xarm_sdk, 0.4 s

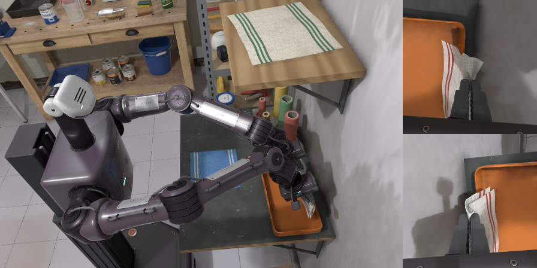R 756 -112 138, 50 0 -87, -87 1 -50, 2. L 758 27 137, 50 -1 -87, 87 -2 50, 3. Base. Camera 472 -677 1114, -5 69 -72, 99 -5 -12
right.set_servo_cartesian([756.4, -112.2, 138.0, -149.9, 0.3, -90.7])
right.set_gripper_position(18)
left.set_servo_cartesian([757.6, 27.5, 137.0, 150.1, -0.2, 89.0])
left.set_gripper_position(19)
base.move(0.0, 0.0, 0.0)

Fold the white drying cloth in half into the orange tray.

right.set_servo_cartesian([756.9, -112.1, 137.3, -150.0, 0.3, -90.8])
right.set_gripper_position(0)
left.set_servo_cartesian([758.2, 28.7, 135.4, 150.2, -0.3, 89.0])
left.set_gripper_position(0)
